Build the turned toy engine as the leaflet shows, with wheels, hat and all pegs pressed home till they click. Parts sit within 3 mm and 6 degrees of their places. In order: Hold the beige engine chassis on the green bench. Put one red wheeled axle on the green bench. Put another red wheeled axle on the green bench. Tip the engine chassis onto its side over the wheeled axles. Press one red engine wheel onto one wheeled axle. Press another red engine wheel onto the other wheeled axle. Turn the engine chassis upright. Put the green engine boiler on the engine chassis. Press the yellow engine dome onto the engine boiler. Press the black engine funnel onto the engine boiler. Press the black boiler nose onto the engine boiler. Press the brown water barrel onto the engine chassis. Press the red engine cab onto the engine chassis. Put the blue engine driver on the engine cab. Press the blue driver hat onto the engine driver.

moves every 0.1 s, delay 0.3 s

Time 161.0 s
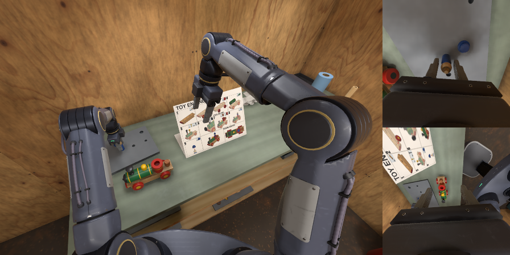C546 R508600356484599493542500409072e553547290 L401684382500600500479500598029e427580323

L501497499
L501490499
L500482498
L500478498
L501479498
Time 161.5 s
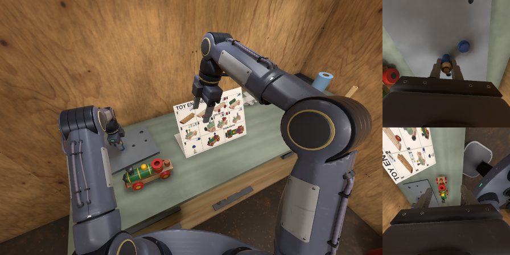C546 R508601356484599493542500409072e553547290 L401682382500600500479500598023e427579322

L501486499
hold
L500499499
hold
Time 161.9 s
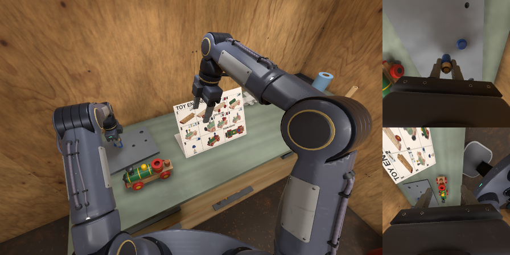C546 R508600356484599493542500409072e553547290 L401675382500600500479500598023e427576320

L502498498
L507497496
L513495492
L523491487500501500500
L532486481
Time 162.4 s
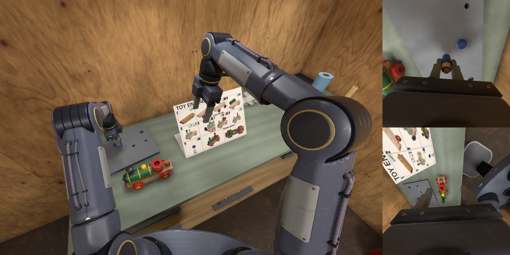C546 R508600356484599493542500409072e553547290 L402675381500600500479500598023e428574320

L540483476500501500500
L545481473500501500500
L548481471
L548482471500501500500
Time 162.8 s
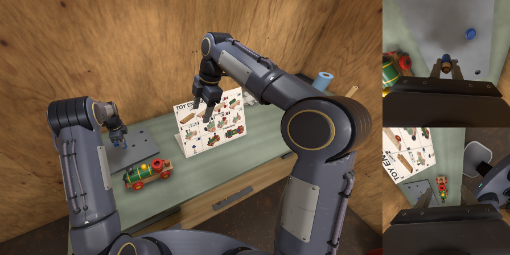C546 R508600356485599493542500409072e553547290 L412671376500600500480500598023e432568316

L549482470
L549482470499501500500
L549481471499501500500
L547482471
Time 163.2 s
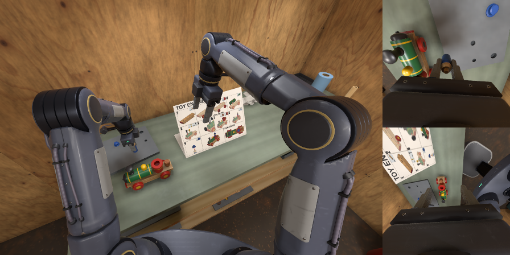C546 R508600356484599493542500409072e552548290 L431664365500600501481499598023e440555307

L540488473
L534495477500501500500
L524503484
L515509490
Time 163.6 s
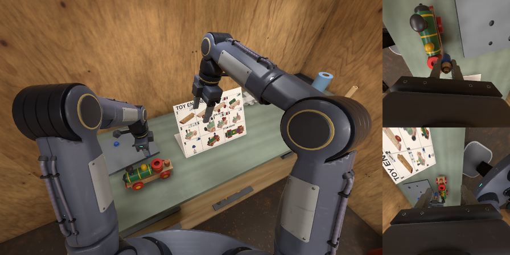C546 R508600356484599493542500409072e552548290 L450657353500600500482500598023e447546296

L507511496
L503510499
L500505499
hold
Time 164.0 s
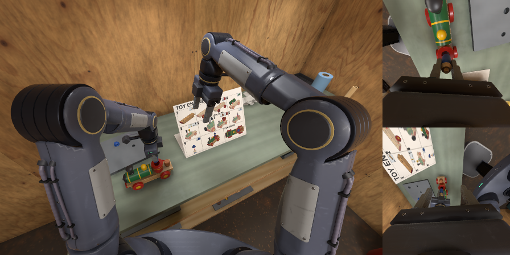C546 R508600357484599493542500409072e552548290 L459659348499600500483500599023e451544292

L500499499
hold
hold
hold
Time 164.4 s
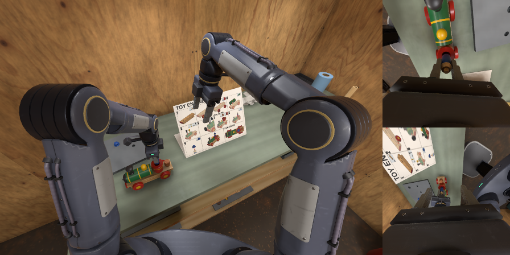C546 R508600356484599493542500409072e552548290 L460661348500600500483500599023e452545294

hold
L500501499
L499503499
L499506499
L499507499
L500506499
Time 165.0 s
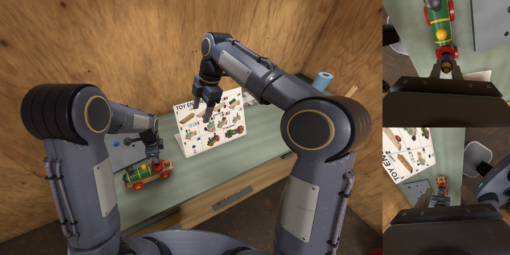C546 R508600356484599493542500409072e552548290 L460661348500600500483500599023e452545294

L500504498
hold
L500500499
hold
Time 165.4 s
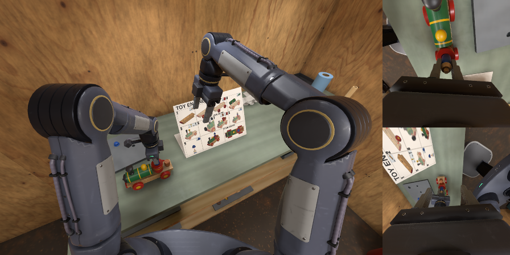C546 R508600356484599493542500409072e552548290 L459664348500600500483500599023e453546296

hold
L500502499
L499505499
L499507499
L499508499
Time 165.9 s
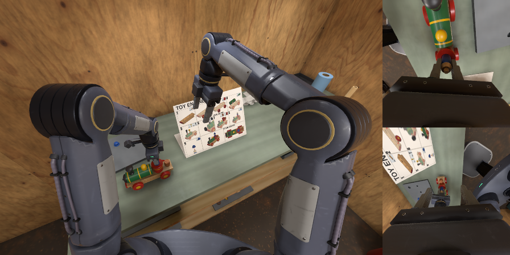C546 R508600356484599493542500409072e552548290 L459665348500600500483500599023e453546296

L500507499
L501505499500500500517
hold
hold
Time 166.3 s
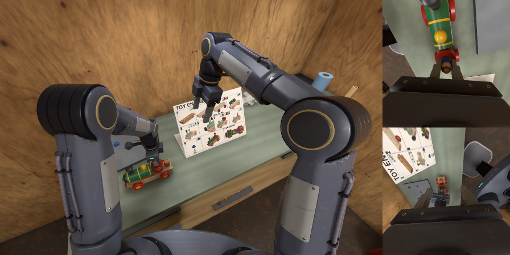C546 R508600356484599493542500409072e552548290 L459668348500600500483500599023e453548299

hold
hold
hold
L500494499
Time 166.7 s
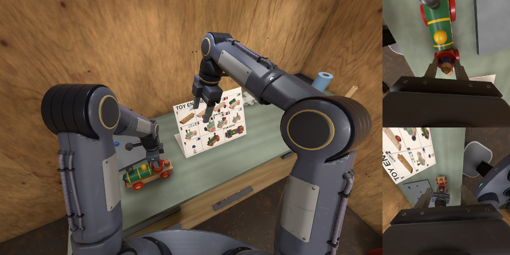C546 R508601356484599493542500409072e552548290 L459669348500600500483500599040e454548299

L501488499
L501479499
L500472499
L497468503500501501500
L493470506500502502503
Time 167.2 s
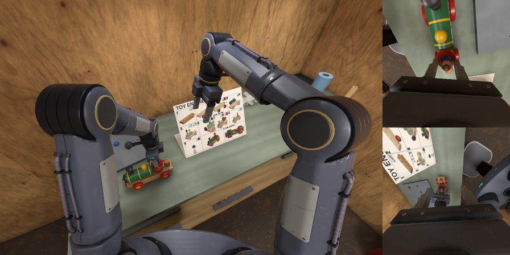C546 R508600356484599493542500409072e552548290 L459666348500600500483500599040e453547298

L482481511500504503500
L470494517501506504500e490505508
L460507521500508506495
L456514523500508507500
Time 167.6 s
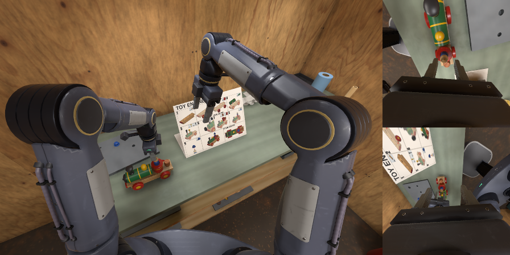C546 R508600357484599493542500409072e552548290 L457654350498600500485499599042e451543291

L454516526501509507500
L454516528501509506505
L454516529501509507500
L455515529501509507500
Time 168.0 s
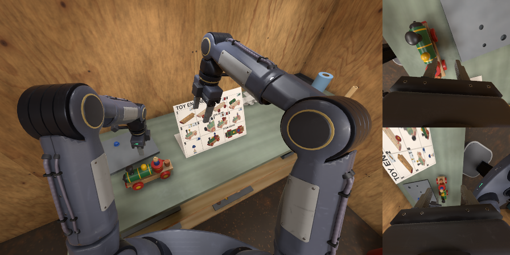C546 R508600357484599493542500409072e552548290 L440657359490600501496499600043e448547297

L455514530501510507500
L455513530501510507500
L454512529501509507500
L453512529502509507500
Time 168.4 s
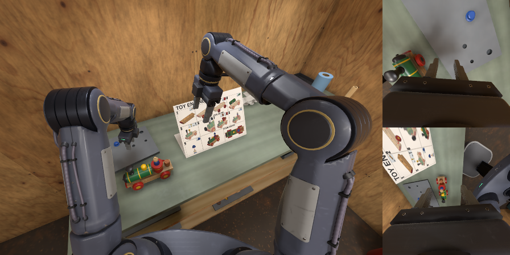C546 R508600356484599493542500409072e552547290 L421664371481598503509499600038e444555308

L456513527502509506500
L460515525501508506500
L470518519501506505500
L480519513501504504500
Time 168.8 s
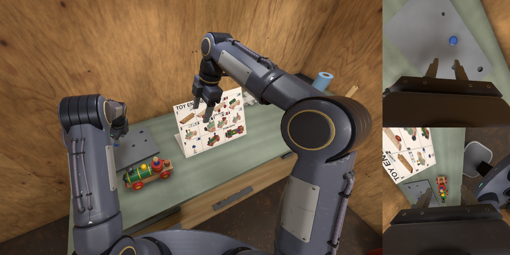C546 R508600356484599493542500409072e552547290 L402670383473596507523499597038e438566317

L490516506501503502500
L497511502
L500506500
hold
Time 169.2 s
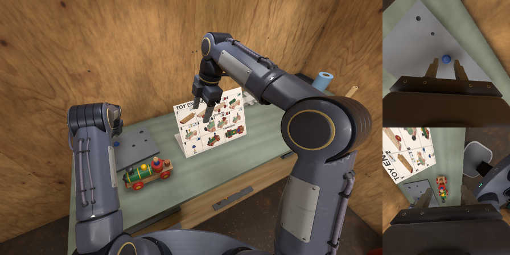C546 R508600356484599493542500409072e553547290 L390677391468594510531501595038e433577323

hold
hold
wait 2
L500503499
L500508498
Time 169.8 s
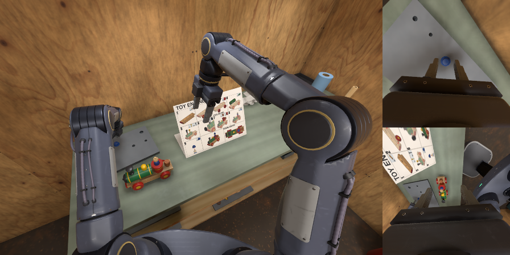C546 R508600356484599493542500409072e553547290 L389680391468594511531500595038e432580324

L499513498
L499516499
L500514499
L501509500
L501503500
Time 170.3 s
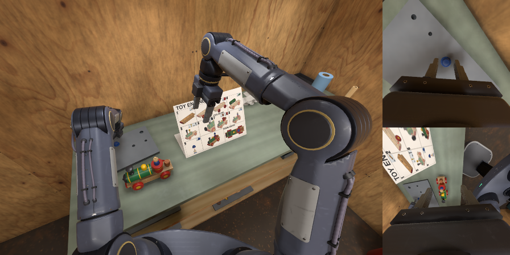C546 R508600356484599493542500409072e552547290 L389684391468594511531500595038e432583326

hold
hold
L501499498500500500461
hold
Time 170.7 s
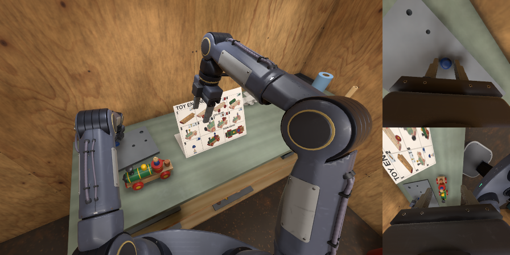C546 R508600356484599493542500409072e553547290 L389688391468594511531500595038e432585327

hold
hold
hold
hold
L501494499
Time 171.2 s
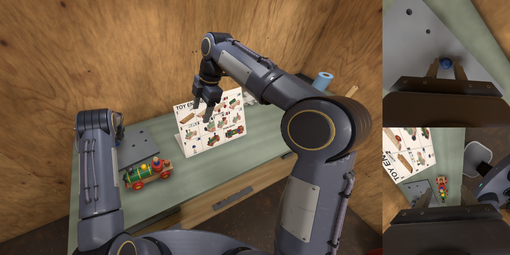C546 R508600356484599493542500409072e553547290 L389688391468594510531500595022e432585327

L501486498
L500479498
L500477498
L500482499
